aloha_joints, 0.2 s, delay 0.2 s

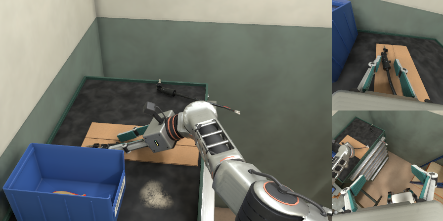R joints 169 -8 -96 68 -97 117 -145, 469 99 329, 56 -4 -83, -2 -100 4, 144. L joints 122 38 -118 71 -150 70 64, 888 489 30, 72 48 -51, 55 -83 0, 45. Torso joints 182. Camera 185 873 732, 63 -49 -60, -62 -79 0
[2.127, 0.663, -2.063, 1.233, -2.623, 1.228, 1.121, 0.32, 2.954, -0.143, -1.676, 1.180, -1.689, 2.040, -2.526, 1.00, 0.182]

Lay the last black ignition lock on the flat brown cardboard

[2.182, 0.644, -1.999, 1.211, -2.532, 1.178, 0.973, 0.34, 2.953, -0.141, -1.676, 1.180, -1.690, 2.039, -2.526, 1.00, 0.182]
